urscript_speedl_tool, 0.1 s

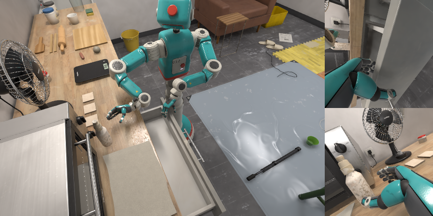R -244 601 440, -35 10 -93, -94 -9 34, 51, tips 10 1 82, 14 61 83, 3 61 83, -8 61 80, -18 62 71. L -3 738 567, 15 91 -38, 93 0 37, 51, tips 10 0 82, 14 -61 83, 3 -61 83, -8 -62 80, -19 -63 71. Camera 1588, -4 77 63, 100 6 0

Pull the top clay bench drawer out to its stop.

speedl(in_tool([0.000, 0.000, 0.000, 0.00, 0.00, 0.00]), a=5) # right
rq_move(49) # right
set_thumb([0.000, 0.000, 0.000]) # right
set_index([0.000, 0.000, 0.000]) # right
set_middle([0.000, 0.000, 0.000]) # right
set_ring([0.000, 0.000, 0.000]) # right
set_little([0.000, 0.000, 0.000]) # right
speedl(in_tool([0.003, 0.003, -0.007, 0.00, 0.00, 0.00]), a=5) # left
rq_move(52) # left
set_thumb([0.000, 0.000, 0.000]) # left
set_index([0.000, 0.000, 0.000]) # left
set_middle([0.000, 0.000, 0.000]) # left
set_ring([0.000, 0.000, 0.000]) # left
set_little([0.000, 0.000, 0.000]) # left
